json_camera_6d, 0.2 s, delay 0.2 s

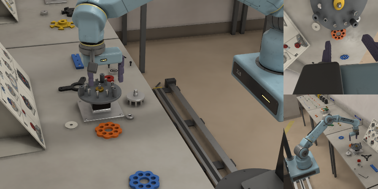R -132 -37 1288, -2 87 49, 95 -13 28, 72. Base. Camera 743, 2 -87 -49
{"arm": {"position": [-0.132, -0.037, 1.288], "rotation": [-0.312, -0.474, 0.824, 0.950, -0.135, 0.282], "gripper": 0.072}, "base": [0.000, 0.000, 0.000]}

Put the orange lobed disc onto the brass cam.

{"arm": {"position": [-0.126, 0.019, 1.264], "rotation": [-0.315, -0.473, 0.823, 0.949, -0.136, 0.285], "gripper": 0.072}, "base": [0.000, 0.000, 0.000]}
